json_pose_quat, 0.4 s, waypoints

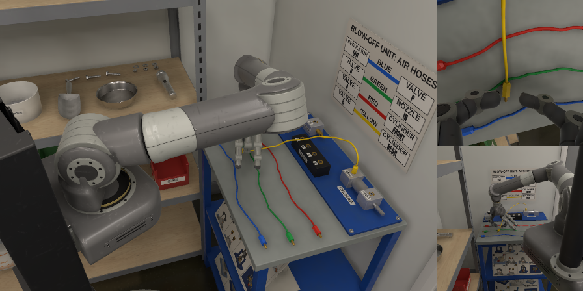R 609 98 38, -4 -4 -100, -66 -75 5, 27, tips 0 -26 158, 30 124 157, 0 24 160, -30 124 157. Base. Camera -125 -590 870, 51 58 -64, 75 -66 1
{"arm": {"position": [0.609, 0.098, 0.038], "rotation": [0.025, 0.934, -0.355, -0.010], "gripper": 0.027, "thumb": [0.000, -0.026, 0.158], "index": [0.030, 0.124, 0.157], "middle": [0.000, 0.024, 0.160], "ring": [-0.030, 0.124, 0.157]}, "base": [0.000, 0.000, 0.000]}

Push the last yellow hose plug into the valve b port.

{"arm": {"position": [0.610, 0.100, 0.037], "rotation": [0.030, 0.979, -0.200, -0.005], "thumb": [0.000, -0.026, 0.159], "index": [0.030, 0.124, 0.158], "middle": [0.000, 0.024, 0.161], "ring": [-0.030, 0.124, 0.158]}}
